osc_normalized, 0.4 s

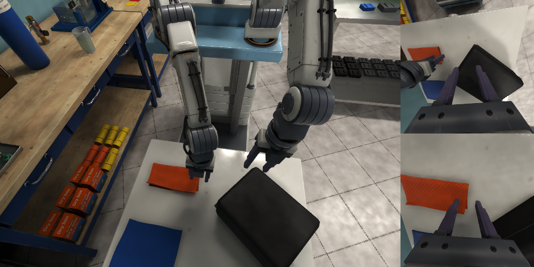R 805 26 893, -1 -7 -100, -1 100 -7, 40. L 806 191 1035, 1 -16 -99, 0 99 -16, 42. Camera 1072 99 1533, -57 -13 -81, -18 98 -3

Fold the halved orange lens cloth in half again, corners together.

[0.028, -0.034, -0.164, -0.001, 0.001, -0.027, 0.01, 0.000, -0.002, 0.000, -0.001, 0.000, 0.017, -0.04]
